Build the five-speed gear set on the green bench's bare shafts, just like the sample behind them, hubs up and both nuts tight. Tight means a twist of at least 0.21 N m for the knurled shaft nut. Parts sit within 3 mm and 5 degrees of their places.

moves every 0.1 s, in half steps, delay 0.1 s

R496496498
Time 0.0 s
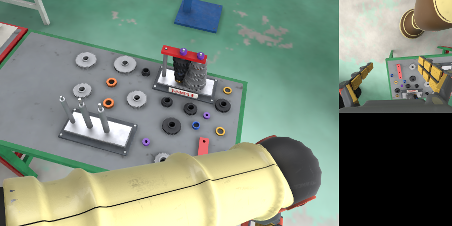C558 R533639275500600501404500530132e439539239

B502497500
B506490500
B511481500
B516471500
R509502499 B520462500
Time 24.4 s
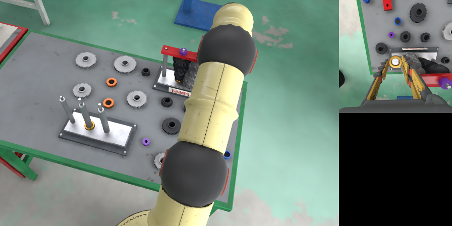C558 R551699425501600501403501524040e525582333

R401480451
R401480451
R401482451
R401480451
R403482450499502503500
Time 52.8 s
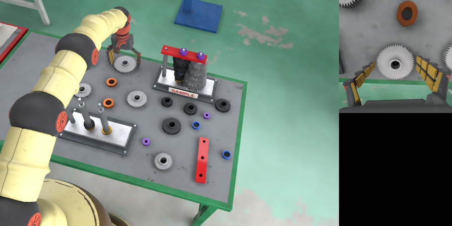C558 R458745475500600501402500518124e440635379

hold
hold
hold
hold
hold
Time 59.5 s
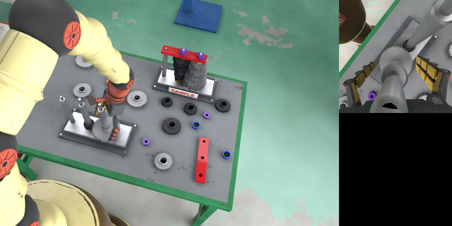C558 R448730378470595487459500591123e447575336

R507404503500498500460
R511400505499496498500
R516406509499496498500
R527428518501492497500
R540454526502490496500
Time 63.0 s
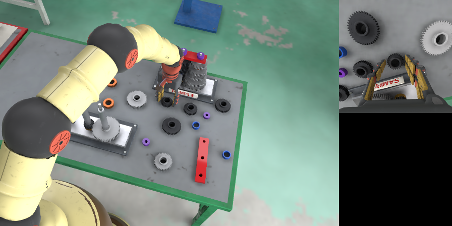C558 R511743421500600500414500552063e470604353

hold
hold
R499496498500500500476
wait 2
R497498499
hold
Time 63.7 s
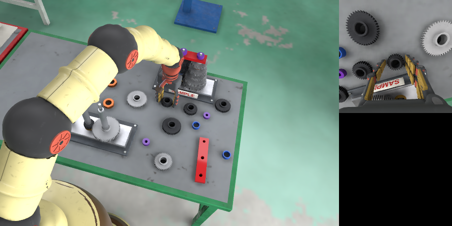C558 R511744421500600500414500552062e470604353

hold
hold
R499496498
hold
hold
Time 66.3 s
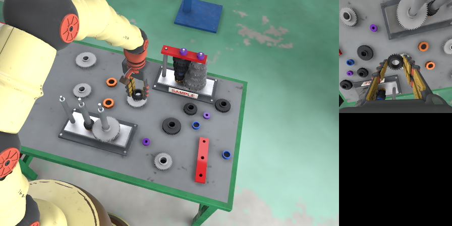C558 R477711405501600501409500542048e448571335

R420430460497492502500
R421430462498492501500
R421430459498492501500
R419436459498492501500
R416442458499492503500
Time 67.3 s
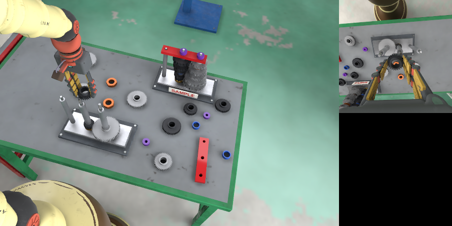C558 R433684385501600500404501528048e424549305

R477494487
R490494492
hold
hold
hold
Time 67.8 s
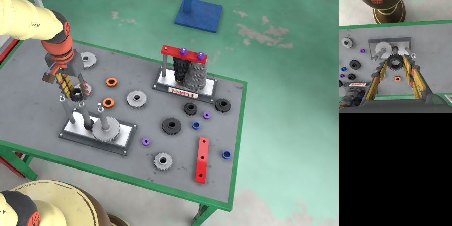C558 R429683383500600500404500527048e422548302

hold
R502496496
R504496495
hold
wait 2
R501508497
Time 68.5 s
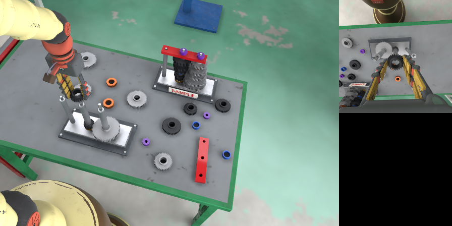C558 R429684383500600500404500527048e422548302

R502524496
R502544496
R502558496
R502562496500498500500
R502560496498498501500
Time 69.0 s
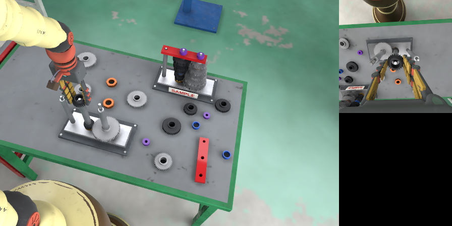C558 R429693383500600500404500527048e423551308

R502556499492500503500
R502552499483500504500
R503550501476500507500
R503548501473500506500
R503546501471500507500
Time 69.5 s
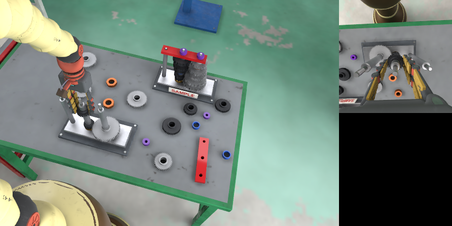C558 R429710383496599487404500526048e425561325

R503546501476500507500
R502550499486502505500
R502554496
R502540496
R502522496502500499515
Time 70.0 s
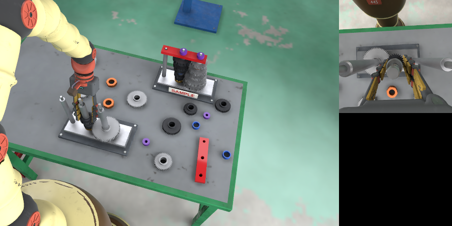C558 R429725384491595469404500527048e428574343

R502508496
R501500497503498501500
hold
hold
hold
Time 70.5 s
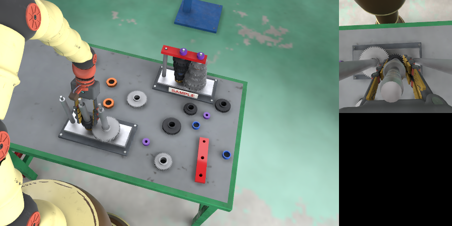C558 R429728384492595470404500526050e428576344

hold
hold
hold
hold
R502488496
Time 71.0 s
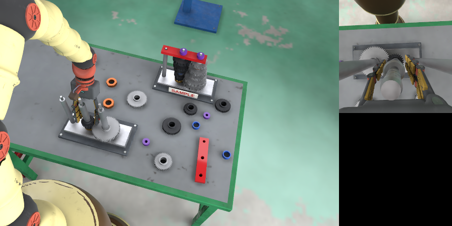C558 R429728384492595470404500526063e428576344

R502476496
R501458497
R501442497
R502422499
R502406499
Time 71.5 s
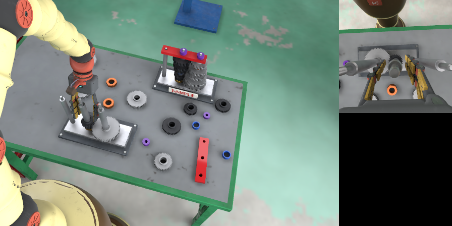C558 R429718384492595471403500526063e428571340

R502396499
R502394499
R500404507499500498500
R496420519499500498540
R493448536502498499540
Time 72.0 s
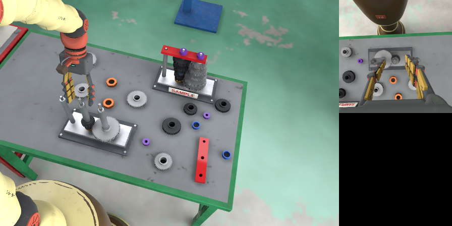C558 R429692385492596471403500526063e426558326

R491476550503494501540
R488506564504492499540
R485526578506492498540
R480542584509492499540
R480548588511492498535
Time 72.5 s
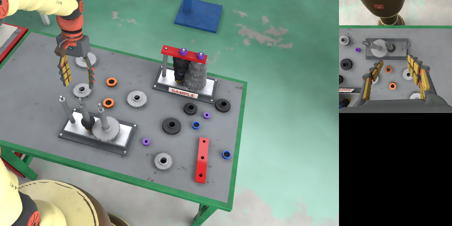C558 R425691403495597475402500520083e424562333

R480550588512492499500
R479550590512490499500
R481550590512490499500
R481550590512492499500
R481550590512492499500
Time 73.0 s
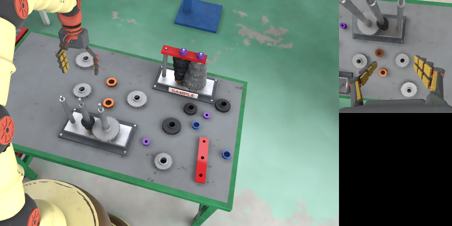C558 R420706428498598482401500512113e421577351

R480550591512490499500
R480552588513490501500
R480550591513492501500
R481550590513492501500
R481550590513490501500
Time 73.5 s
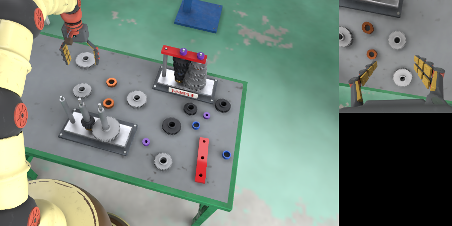C558 R414720454500599490400500504113e418597366

R483548584512490499500
R484544579512492499500
R486536565510494500500
R488528549510496500500
R494516533508496502500
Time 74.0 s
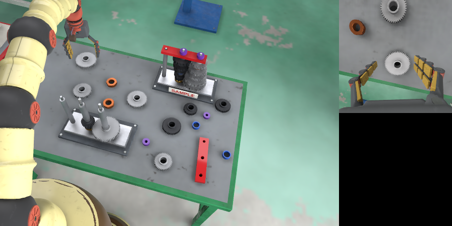C558 R410733475500600497400500496113e415622378

R498508518
R500502507
hold
hold
hold
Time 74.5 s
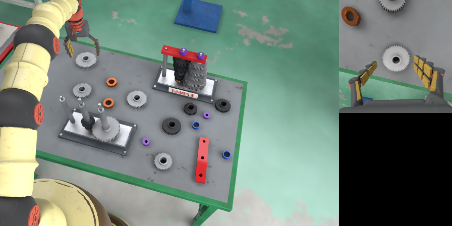C558 R409735479500600499400500495113e414630380

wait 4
R501494494
hold
hold
hold
R501502494
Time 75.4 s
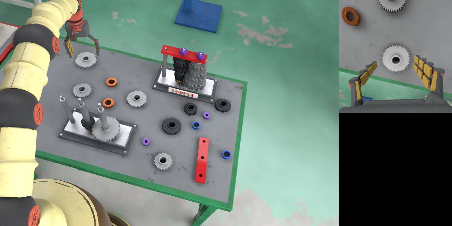C558 R409735479500600500400500495113e414629380

R501510494
R499520496
R499526498
R501530497
R501530494
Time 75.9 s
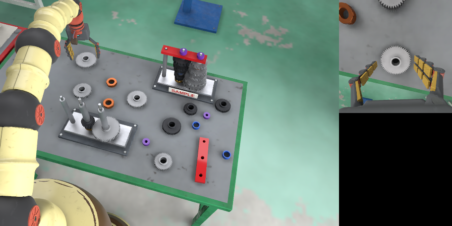C558 R409741479500600499400500495113e414633380

R501520494
R501510494
R501500497
hold
hold
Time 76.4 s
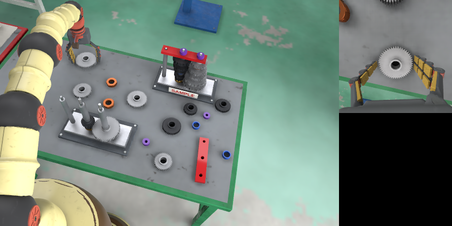C558 R409746480500600499400500495113e414637381

R501496494502500499476
hold
hold
hold
hold
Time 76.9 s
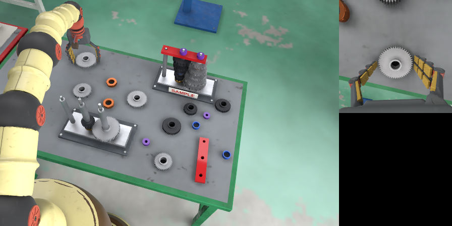C558 R408746479501600500400501495113e414637381

hold
hold
hold
hold
hold
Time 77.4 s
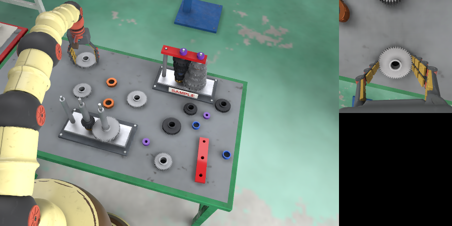C558 R409746479501600500400501495098e414637381

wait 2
R503486493
R505476487501502502500
R510458476501506502500
R514438464501512502500
R521424445500518500500
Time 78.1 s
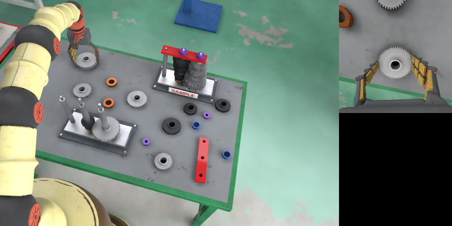C558 R410742476500600500400500498098e415630379

R526424429500522500500
R530428419500526500500
R534432414497528499500
R537434412497530499500
R537432412497530499500
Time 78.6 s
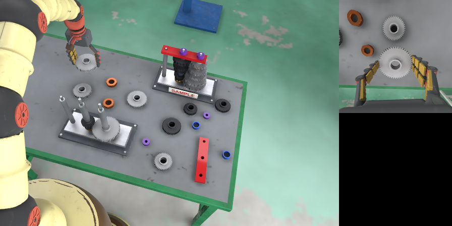C558 R418723453500600501403500525098e419595364

R535432409497530499500
R536432410497530499500
R536432410498530501500
R536432410498528501500
R536434410497530499500
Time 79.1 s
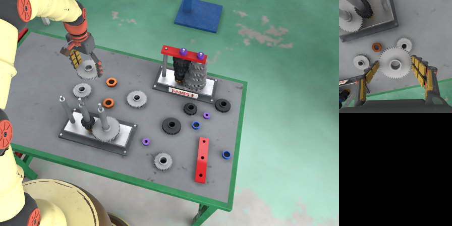C558 R427709431500600501413499549098e423576348

R534434411497530499500
R536434410497530499500
R536434410497530499500
R537438409497530499500
R537442409497530499500
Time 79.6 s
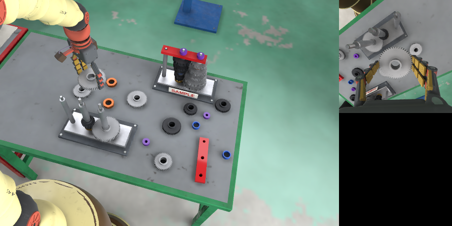C558 R436693407500600501430499571098e426559326

R538454406497532499500
R536466408500532500500
R533478417500528500500
R529486432497522499500
R521490452497516499500
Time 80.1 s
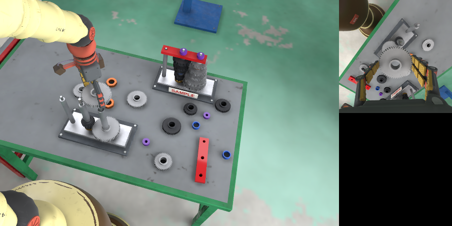C558 R445685382500600502452499588098e427549304

R514494471497510499500
R507492486
R504492495500502500500
hold
hold
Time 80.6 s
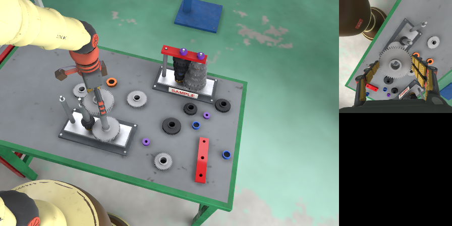C558 R447685377500600500459500591098e427548299

R502498499
R500508500
R500524500
R500538500
R502548499
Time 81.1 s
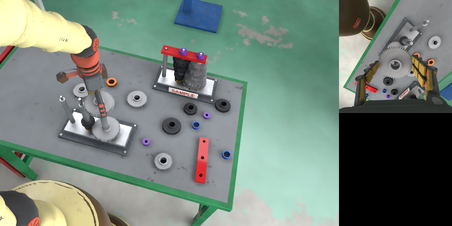C558 R447691378500600500459500591098e428549302

R502552499499500503500
R501554497497500507500
R501552497495500511500
R502546499494500516500
R503542498491500523500
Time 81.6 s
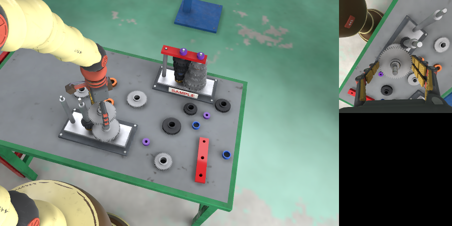C558 R447708378492600496458501591098e434558317

R503540498489500527500
R503540498489500527500
R503544498492500520500
R501548497496500512500
R501544497497502507500
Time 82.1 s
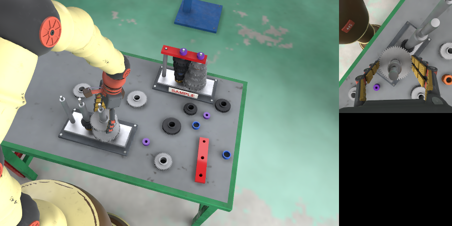C558 R448720378473595487458500591098e443568329

R501536497
R501522497502500499500
R499514496502500499515
hold
hold
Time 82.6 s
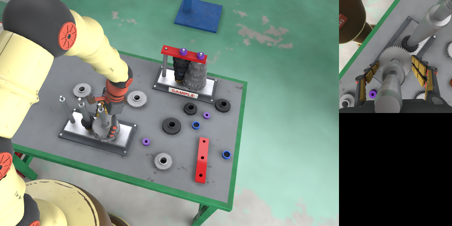C558 R448730378472595487459500591098e446575335

hold
hold
hold
hold
hold
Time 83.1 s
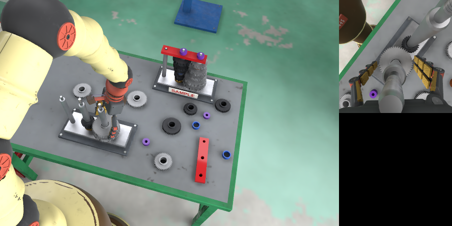C558 R448729378472595487459500591113e446575335

hold
hold
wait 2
R500498500
hold
R499498498
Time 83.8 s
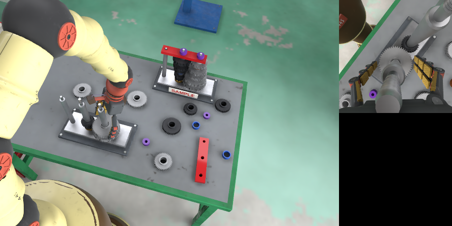C558 R448729378472595487459500591113e446575335

hold
hold
hold
R502486499
R502474499
R501454497
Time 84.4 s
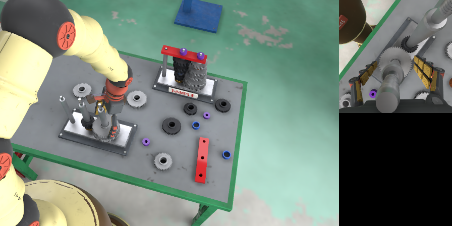C558 R448728378472595487459500591113e446574335

R501436497
R502414499
R501400497
R502390499
R506390498500500500460
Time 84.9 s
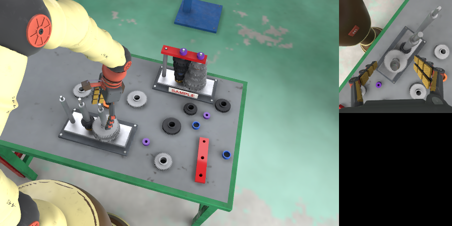C558 R448707378472595488459500591113e442563324

R518396498499498498460
R530408494497498499460
R545432491499500498500
R563460489501500497460
R579490488502498496460
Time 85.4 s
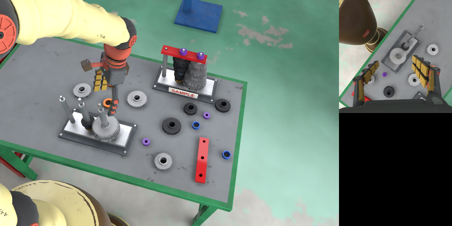C558 R455684377474596489458499591100e438553311

R591514484501498494460
R595532484501498494462
R597540482503498493500
R599544481503498491500
R596542481503496491500
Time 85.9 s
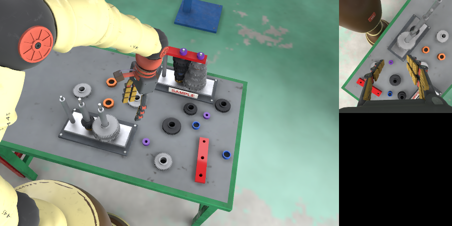C558 R480690373478597490457499590073e448556312

R597542482504496492500
R597544482504498492500
R597544482503498491500
R595544484503498491500
R595544484503498491500
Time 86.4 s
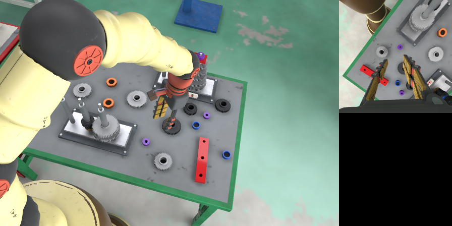C558 R510704368485599493455499589049e465566317

R595542484503498491500
R596542485503498491500
R595544484504498492500
R595544484504498492500
R597542482503498491500
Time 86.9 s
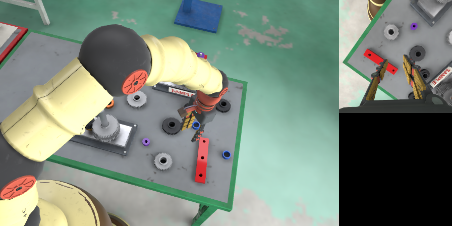C558 R534715364490599495454499589049e478575318

R595542484503498491500
R594542485503498491500
R594542485505498489500
R589540485506498491500
R576534487504498492500
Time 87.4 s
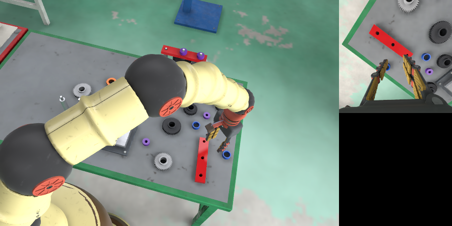C558 R561727359496600498452499588049e493589318

R561526490503498493500
R542516493
R524508496
R509502499
R499498498501500497500
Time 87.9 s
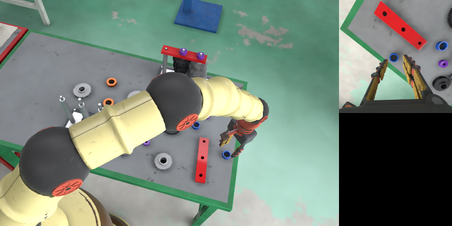C558 R574733357499600500451499587049e502598316

hold
hold
hold
hold
R498496501
R497496502
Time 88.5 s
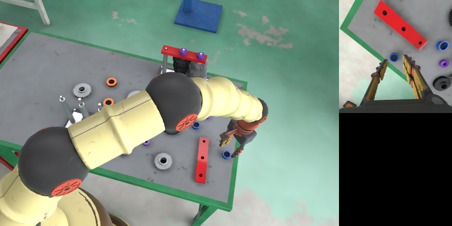C558 R574733357500600500451500587049e502598317

hold
hold
hold
R497500495
R497506492
R496518491
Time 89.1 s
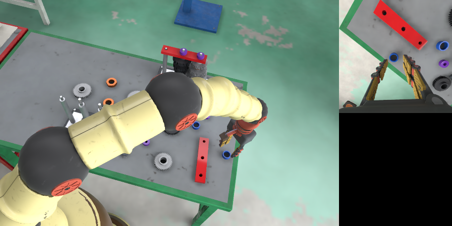C558 R573734357500600500451500587049e502599317

R497526492
R495530493
R498528497
R498520497
R498512497
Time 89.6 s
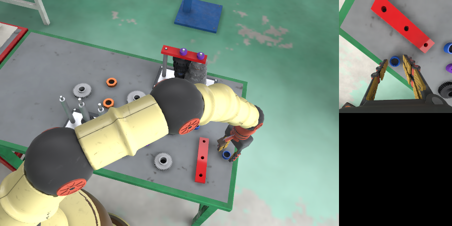C558 R573742356499600500451500587049e504603317

hold
hold
R497496499502500499476
hold
hold
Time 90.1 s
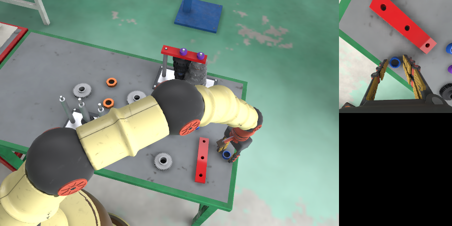C558 R573744356500600501451499587049e504604317

hold
hold
hold
hold
hold
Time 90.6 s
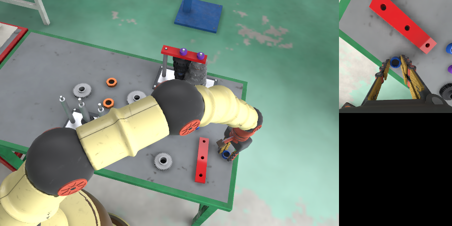C558 R573744356500600501451499587034e504604317

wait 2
R494488499
R490478500500498500500
R477466501500496500500
R459460504498494501500
R441450509498490501500
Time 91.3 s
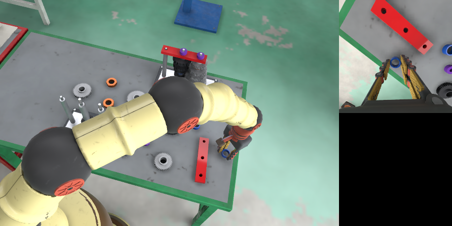C558 R571740356500600501450499586033e502601317

R425444515500488500500
R411446515500488500500
R401448514498486501500
R399448515499484503500
R400450517499484503500
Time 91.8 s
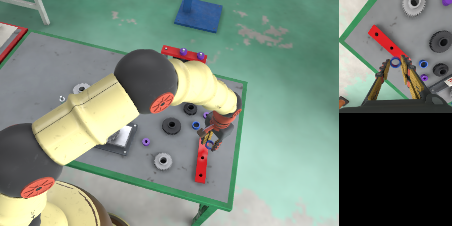C558 R550727360501600500441501580033e487584317

R400450517499484503500
R399450515499484503500
R399448515499486503500
R399448515499486503500
R399450515499484503500
